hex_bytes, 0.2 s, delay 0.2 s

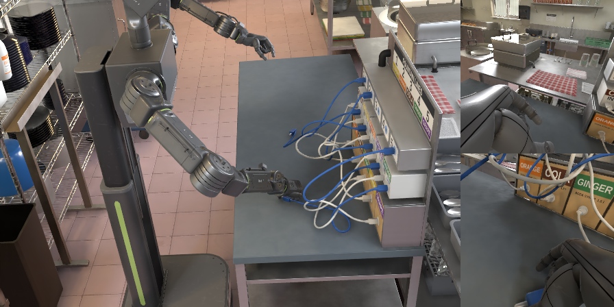R 100 1162 1471, -13 88 45, 96 0 28, 35, tips 12 7 104, 12 72 105, 6 37 63, -8 34 55, -18 33 50. L 73 845 1926, 44 71 -55, -78 -1 -62, 15, tips 13 -20 104, 13 -59 105, 5 -36 63, -8 -34 55, -18 -33 50. Base. Camera 1178, -5 55 83, 100 9 0

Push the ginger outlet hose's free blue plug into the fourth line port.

81183181D7C17F5849913800800800800800800800800800800800800800800800800800800800800800D2E800800800800800800800800800800800800800800800800800800
